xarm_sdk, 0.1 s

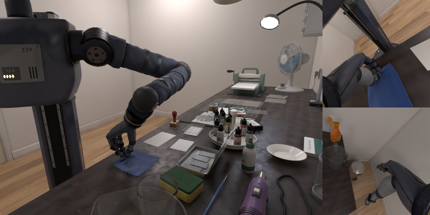R 505 89 326, 0 0 -100, 100 0 0, 96, tips 15 -12 123, 21 106 124, 4 106 125, -13 107 122, -28 104 102. L 208 292 18, 2 2 -100, 64 76 3, 1, tips 15 -41 122, 23 -58 124, 7 -57 124, -10 -43 56, -22 -42 51. Camera 803 294 336, -94 20 -27, 21 98 -3
right.set_servo_cartesian([505.3, 89.2, 326.0, -180.0, 0.0, 90.0])
right.set_gripper_position(850)
right.move_thumb(14.9, -12.0, 123.1)
right.move_index(21.1, 105.6, 124.2)
right.move_middle(3.9, 106.3, 125.3)
right.move_ring(-12.6, 106.7, 121.6)
right.move_little(-28.2, 104.3, 102.2)
left.set_servo_cartesian([208.2, 291.7, 18.4, 178.3, 0.1, 139.9])
left.set_gripper_position(13)
left.move_thumb(15.5, -41.0, 122.1)
left.move_index(23.3, -57.8, 124.3)
left.move_middle(6.5, -57.1, 123.6)
left.move_ring(-10.1, -42.6, 56.2)
left.move_little(-21.6, -41.5, 51.3)

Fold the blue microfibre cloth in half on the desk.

right.set_servo_cartesian([505.6, 89.5, 326.0, -180.0, 0.0, 90.0])
left.set_servo_cartesian([217.7, 304.7, 38.0, 183.5, -0.3, 139.9])
left.set_gripper_position(0)
left.move_thumb(16.5, -44.9, 121.1)
left.move_index(22.7, -55.6, 124.1)
left.move_middle(6.0, -55.7, 123.4)
left.move_ring(-10.3, -42.8, 56.0)
left.move_little(-21.2, -41.1, 51.6)
